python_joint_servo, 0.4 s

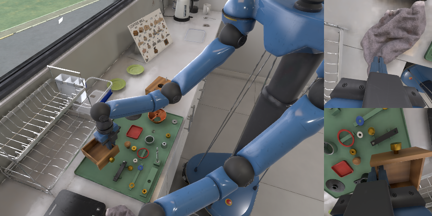R joints -2 52 53 0 -105 -113, 704 -190 963, 0 0 -100, 91 42 0, 9. L joints 0 47 54 1 -88 -45, 744 211 929, 24 -2 -97, -69 -70 -15, 3. Torso joints 671. Base. Camera 749 371 1737, -34 -61 -71, -88 47 1
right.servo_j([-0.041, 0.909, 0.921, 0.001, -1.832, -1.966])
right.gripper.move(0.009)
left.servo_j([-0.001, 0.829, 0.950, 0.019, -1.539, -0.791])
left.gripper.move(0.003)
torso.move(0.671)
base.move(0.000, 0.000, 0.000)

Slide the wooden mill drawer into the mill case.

right.servo_j([-0.041, 0.906, 0.928, 0.002, -1.834, -1.967])
right.gripper.move(0.000)
left.servo_j([0.024, 0.823, 0.894, 0.007, -1.557, -0.828])
left.gripper.move(0.000)
